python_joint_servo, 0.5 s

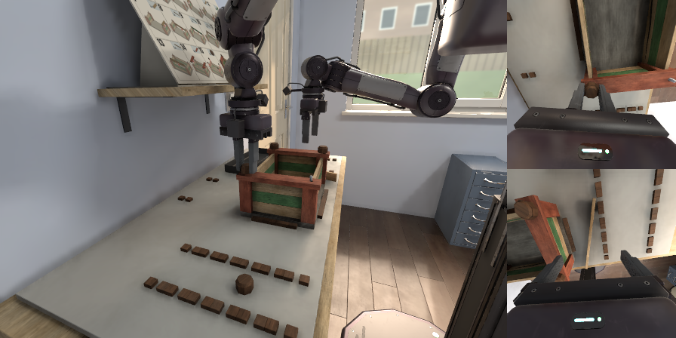R joints 3 -8 -14 105 -20 -111 33, 436 -80 153, 0 0 -100, 0 -100 0, 110. L joints 83 44 -105 87 -70 -4 36, 504 246 140, 0 0 -100, -99 12 0, 26. Torso joints 942. Camera 251 702 323, 43 -83 -34, -89 -45 -3
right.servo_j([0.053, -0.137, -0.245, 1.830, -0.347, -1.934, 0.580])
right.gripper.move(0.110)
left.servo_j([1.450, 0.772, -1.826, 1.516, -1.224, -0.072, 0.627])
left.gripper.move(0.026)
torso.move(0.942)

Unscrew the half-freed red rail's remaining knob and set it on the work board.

right.servo_j([0.055, -0.139, -0.245, 1.832, -0.347, -1.939, 0.580])
left.servo_j([1.375, 0.784, -1.710, 1.502, -1.281, -0.123, 1.585])
left.gripper.move(0.000)
torso.move(0.941)
